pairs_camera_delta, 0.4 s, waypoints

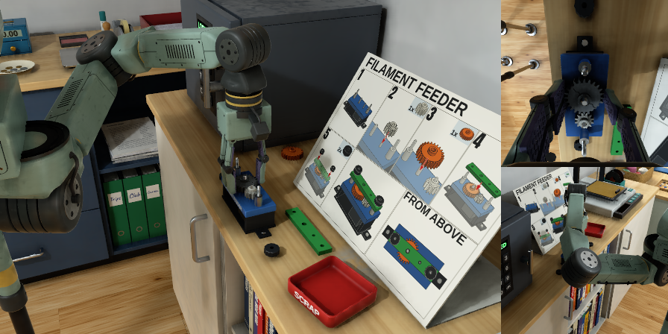R -11 18 918, 0 87 50, 93 -19 32, 50. Base. Camera 1405, 0 -87 -50

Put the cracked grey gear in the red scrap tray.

position x=+0 y=-5 z=-3 rotation rx=+0.0 ry=-0.1 rz=+0.1 grip=-5
